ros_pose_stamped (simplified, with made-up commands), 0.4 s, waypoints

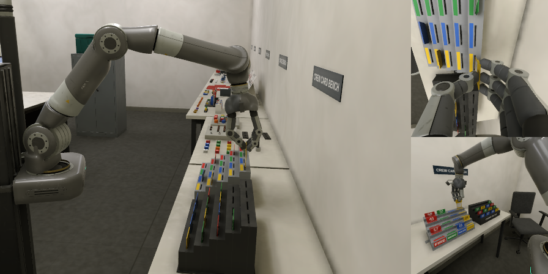R 710 -133 224, 16 -6 -99, 93 -33 17, 0, tips 0 -12 176, 30 9 178, 0 9 177, -30 9 178. Base. Camera 248 -1273 567, 26 93 -26, 97 -26 2
pose: {position: {x: 0.7097, y: -0.1329, z: 0.2243}, orientation: {x: 0.813, y: 0.576, z: 0.048, w: 0.070}}
gripper: {position: 0.0000}
thumb: {thumb_x: 0.0000, thumb_y: -0.0115, thumb_z: 0.1756}
index: {index_x: 0.0303, index_y: 0.0087, index_z: 0.1780}
middle: {middle_x: 0.0000, middle_y: 0.0090, middle_z: 0.1774}
ring: {ring_x: -0.0303, ring_y: 0.0086, ring_z: 0.1777}
base: {forward: 0.0000, left: 0.0000, turn_left: 0.000}

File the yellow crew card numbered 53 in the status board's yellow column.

pose: {position: {x: 0.7094, y: -0.1321, z: 0.1979}, orientation: {x: 0.814, y: 0.571, z: 0.064, w: 0.091}}
gripper: {position: 0.0004}
thumb: {thumb_x: 0.0000, thumb_y: -0.0012, thumb_z: 0.1713}
index: {index_x: 0.0303, index_y: 0.0032, index_z: 0.1760}
middle: {middle_x: 0.0000, middle_y: 0.0052, middle_z: 0.1754}
ring: {ring_x: -0.0303, ring_y: 0.0040, ring_z: 0.1756}
base: {forward: 0.0000, left: 0.0000, turn_left: -0.001}
